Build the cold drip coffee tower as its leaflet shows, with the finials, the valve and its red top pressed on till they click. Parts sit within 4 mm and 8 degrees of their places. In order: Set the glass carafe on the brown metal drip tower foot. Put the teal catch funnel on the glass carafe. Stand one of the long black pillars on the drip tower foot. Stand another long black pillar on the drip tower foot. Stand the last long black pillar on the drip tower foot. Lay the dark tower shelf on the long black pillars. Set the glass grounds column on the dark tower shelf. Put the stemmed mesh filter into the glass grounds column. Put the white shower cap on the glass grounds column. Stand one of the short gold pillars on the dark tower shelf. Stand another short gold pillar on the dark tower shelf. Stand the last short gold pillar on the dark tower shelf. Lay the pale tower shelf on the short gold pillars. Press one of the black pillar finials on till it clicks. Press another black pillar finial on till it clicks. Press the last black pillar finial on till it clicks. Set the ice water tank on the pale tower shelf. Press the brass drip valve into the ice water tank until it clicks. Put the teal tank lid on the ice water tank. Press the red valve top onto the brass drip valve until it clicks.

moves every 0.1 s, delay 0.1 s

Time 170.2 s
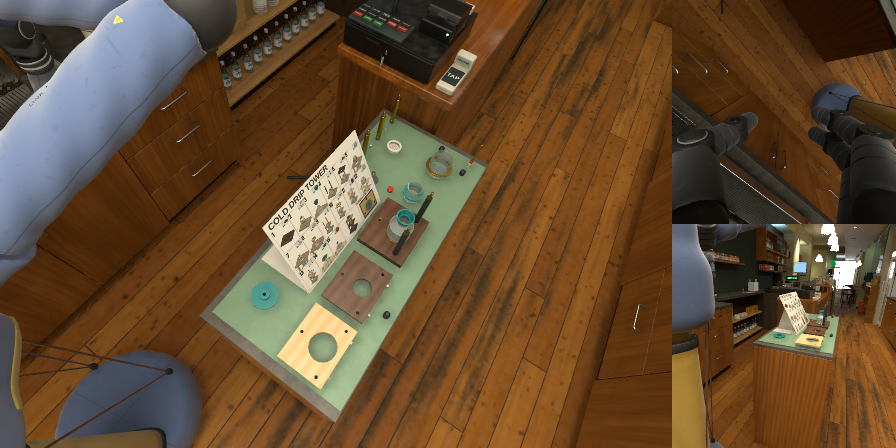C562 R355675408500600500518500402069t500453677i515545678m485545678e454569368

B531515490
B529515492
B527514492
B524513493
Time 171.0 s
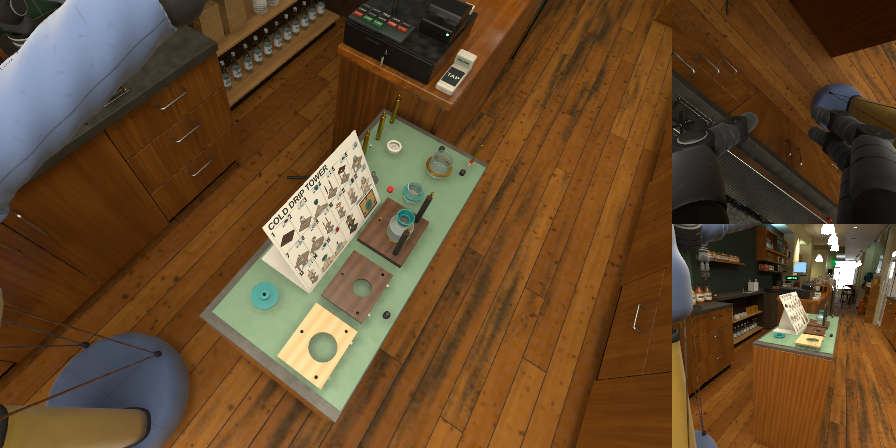C562 R345675425500600500513500401069t500453677i515545678m485545678e442569380

B510505497
B507504497
B505503498
hold
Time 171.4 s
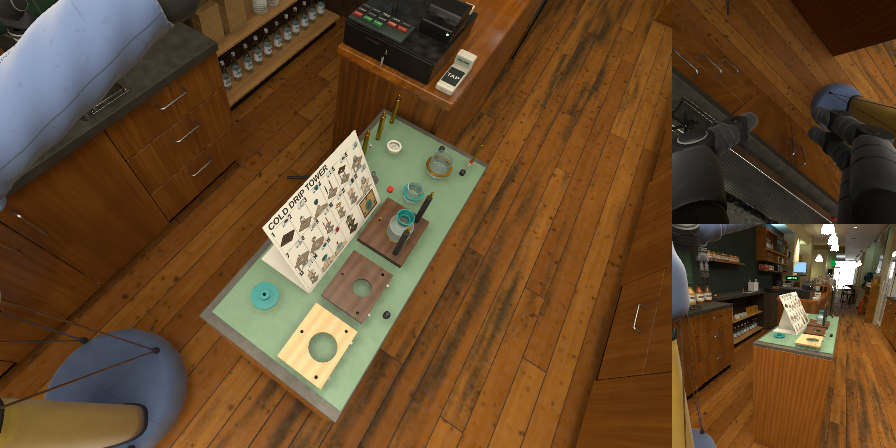C562 R344675428500600500512500401069t500453677i515545678m485545678e440569383

hold
hold
B501499500
B505496500
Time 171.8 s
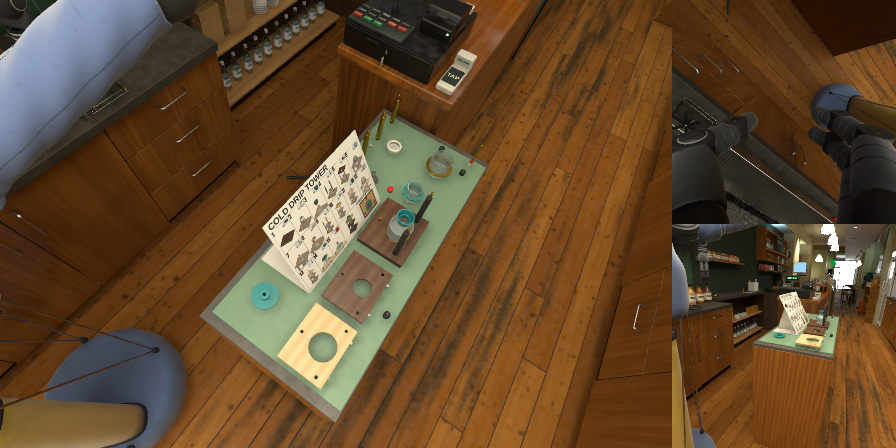C562 R344675428500600500512500401069t500453677i515545678m485545678e439569383

B510491500
B517486500
B523480500
B529475500
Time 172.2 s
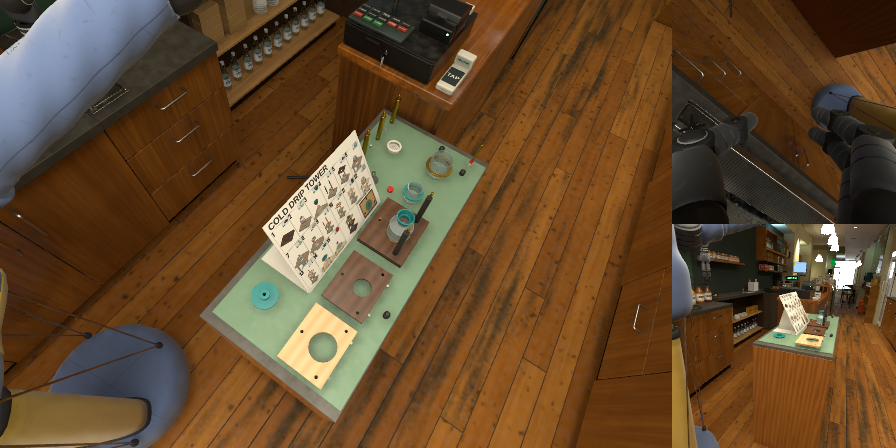C562 R347675435500600501512501401069t500453677i515545678m485545678e442569389

B533471500
B538467499
B543464500
B546461500
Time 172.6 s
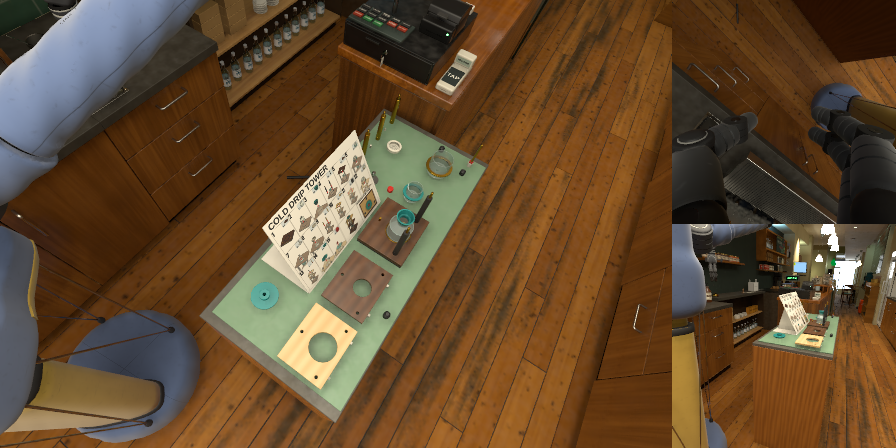C562 R358675453500600500512500401069t500453677i515545678m485545678e451569405

B549458500
B551457500
B551456500
B553454500
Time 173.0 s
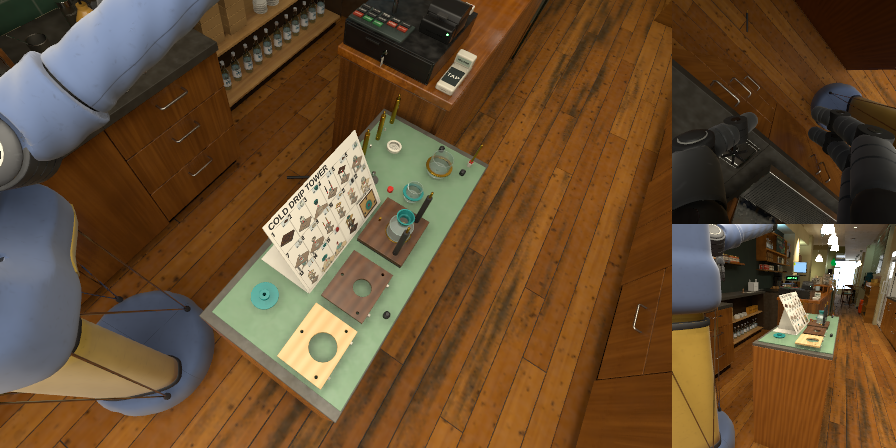C562 R371675478500600500512500401069t500453677i515545678m485545678e465569430

B551456500
B550458499
B548459499
B545461500
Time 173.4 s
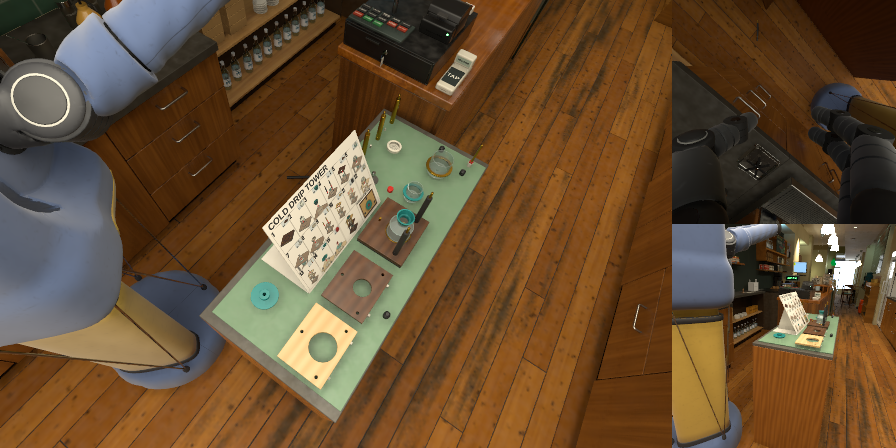C562 R386675505500600500511500401069t500453677i515545678m485545678e479569456

B542465500
B537468500
B532472500
B528477500
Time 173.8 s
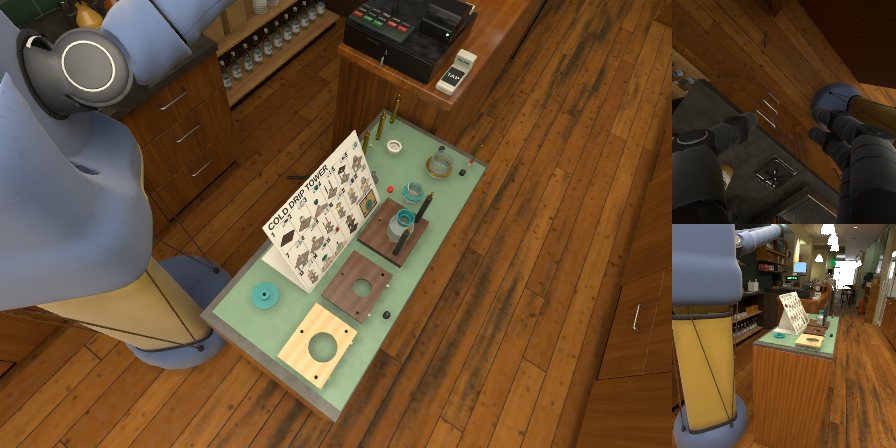C562 R397675525500600500511500401069t500453677i515545678m485545678e491569478

B522482500
B516486500
B509492500
B504497500
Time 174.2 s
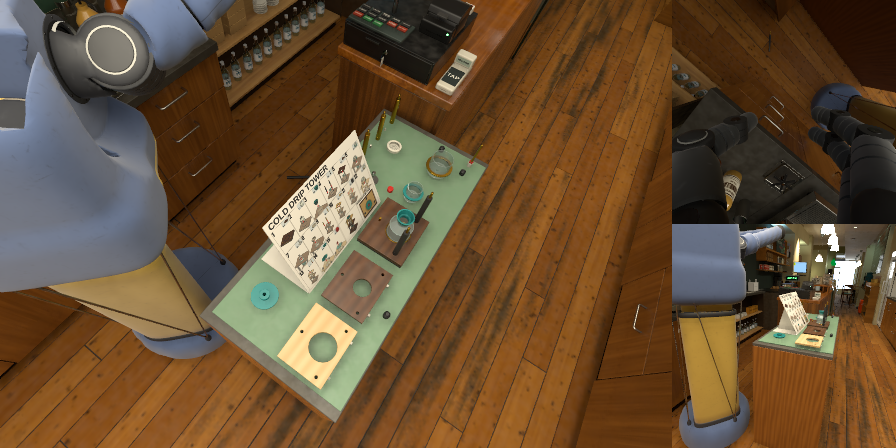C562 R403675535500600500511500401069t500453677i515545678m485545678e498569490

hold
hold
hold
hold
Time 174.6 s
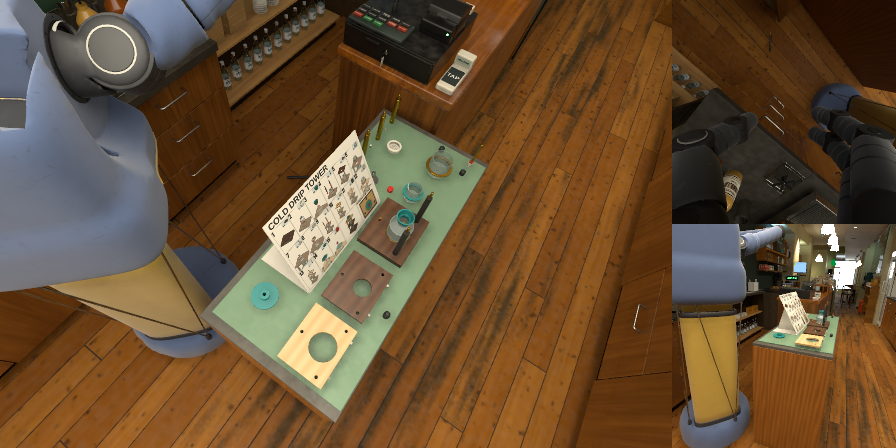C562 R403675535500600501512500401069t500453677i515545678m485545678e498569491

R507506504
R514512508
R522519513
R528524517
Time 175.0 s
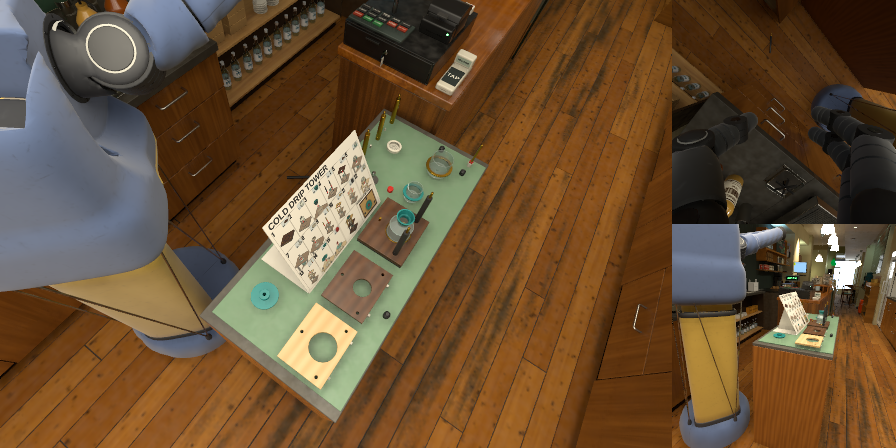C562 R407679539500600500512500401069t500453677i515545678m485545678e500572490

R532528520e516522492
R533529521e515520492
R533530521e514522493
R533530521e514523493
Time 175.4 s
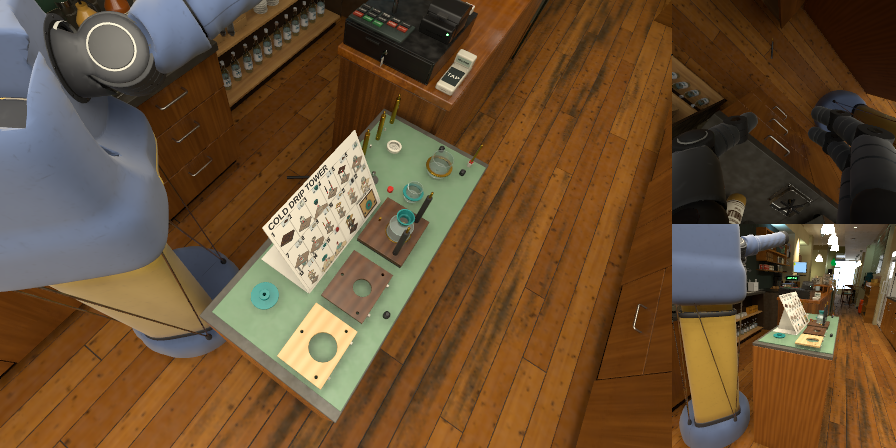C562 R422692548500600499512499401069t500453677i515545678m485545678e506581487

R534530521e511520494
R533529521
R532532521
R531534520
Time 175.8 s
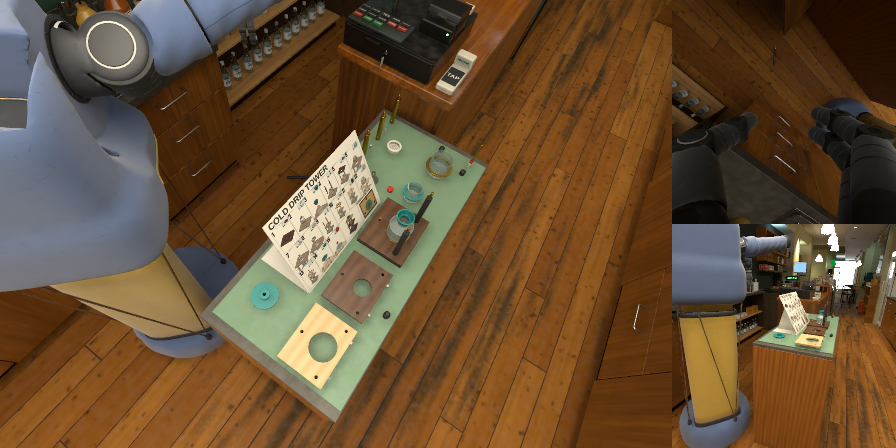C562 R438707558500600499512499401069t500453677i515545678m485545678e511589485

R528536518e503517502
R525539517t500501500i500499500m500499500e500515505
R521541516e497515508
R518543515501501500500e495515510
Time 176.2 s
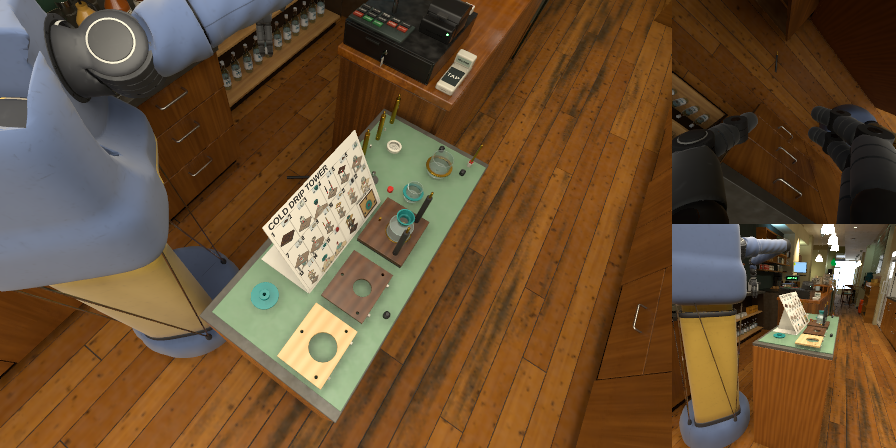C562 R451725566500600499511499401069t500454677i515545678m485545678e511596487

R516544513
R515546513502501500500
R514547512502501500500t500504500i500497500m500497500
R513546512501501500500t500501500i500499500m500499500e489518516
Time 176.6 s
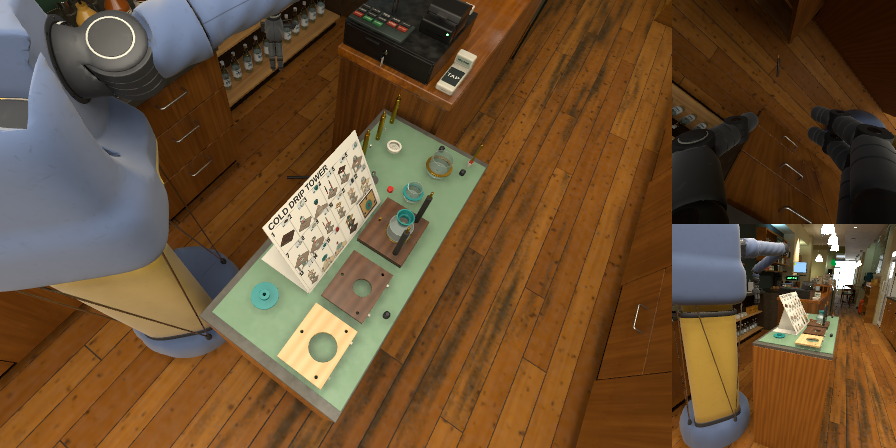C562 R459746572500600499510499401068t500454677i515544678m485544678e509603492

R513546512501501500500t500503500i500497500m500497500e487520518
R513546512t500501500i500499500m500499500e487523517
R513547512502501500500e486525517
R513548512t500501500i500499500m500499500e485527517
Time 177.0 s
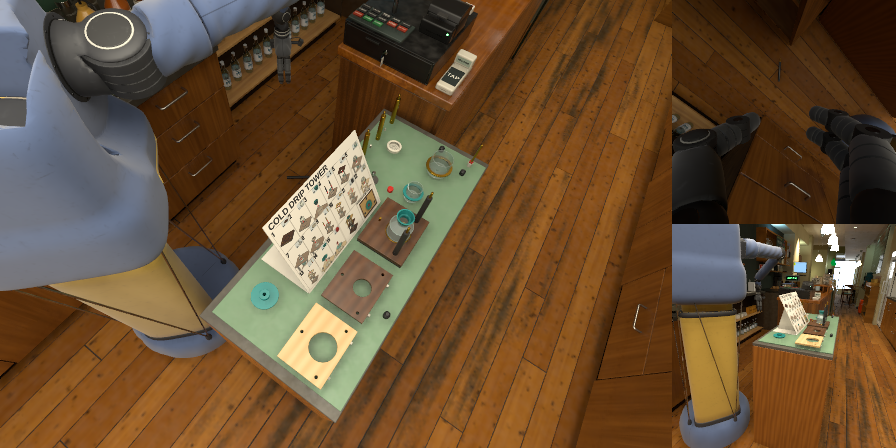C562 R466767578500600499509499400063t500457677i515542678m485542678e503611500

R513546512501501500500
R513547512501501500500
R512543512502501500500i500499500m500499500
R510538510
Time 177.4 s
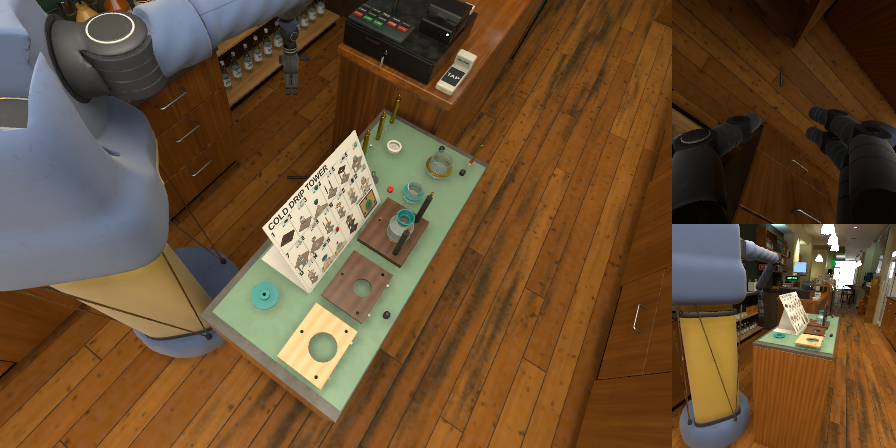C562 R472789584500600499507499400062t500457677i515542678m485542678e495624508

R508529507501501500500
R504518504e493524502
R502508502e498519499
R500502499e498510500
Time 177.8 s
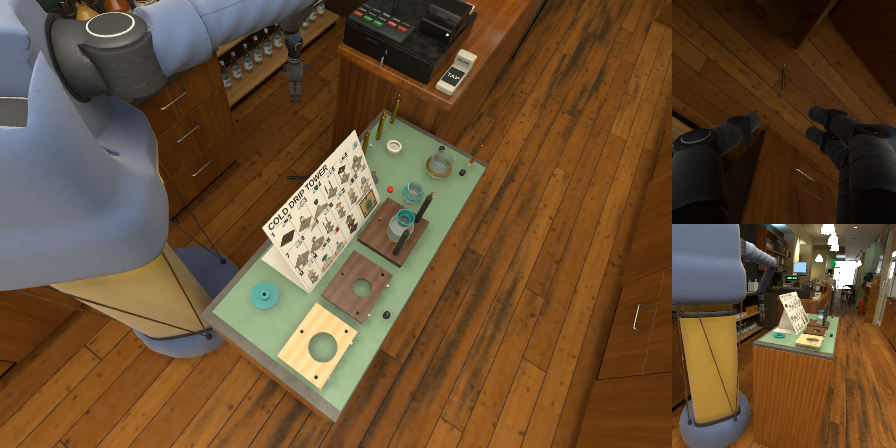C562 R476801587500600499506499400061t500457677i515541678m485541678e491634511

hold
hold
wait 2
R500498499
R500498500
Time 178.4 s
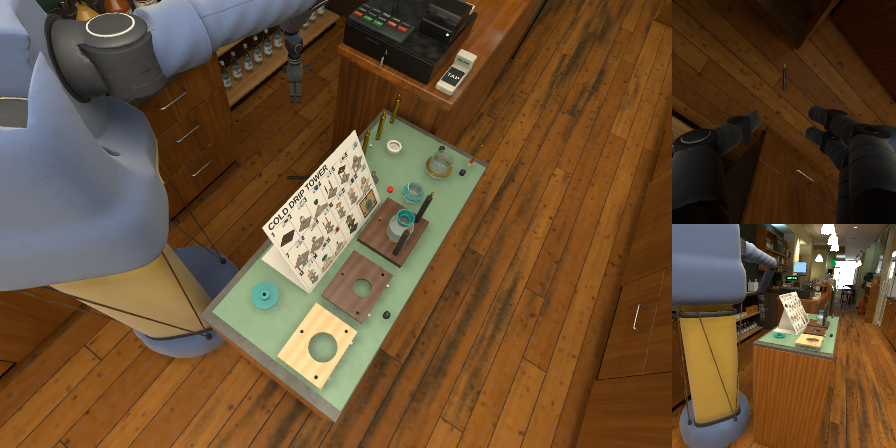C562 R476801587500600500506500400061t500457677i515541678m485541678e491636511

hold
hold
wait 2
R500501499
R500504499e497511501
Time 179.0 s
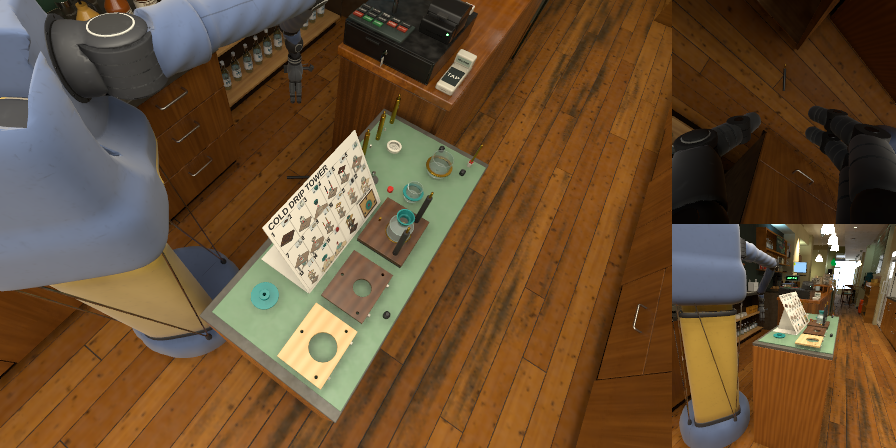C562 R476801587500600500506500400061t500457677i515541678m485541678e491636511

R499508499e498515501
R499511498e497517502
R500513499e497519502
R500515500e496522502
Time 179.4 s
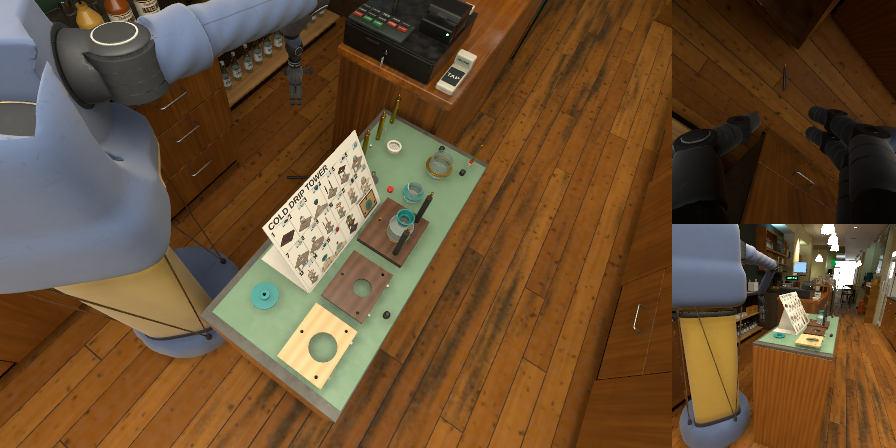C562 R476805587500600499506499400061t500457677i515541678m485541678e491640511

R499520499e496526502
R499522499e496527502
R500525498e496530502
R500523499e496528502
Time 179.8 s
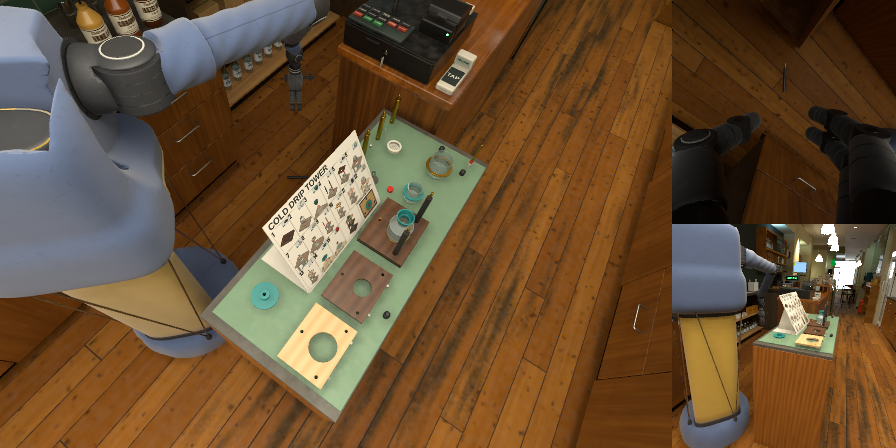C562 R476815587500600500506499400061t500457677i515541678m485541678e491649511

R499521499e496527502
R499518499e497525502
R499519499e497526502
R499519499e497526502
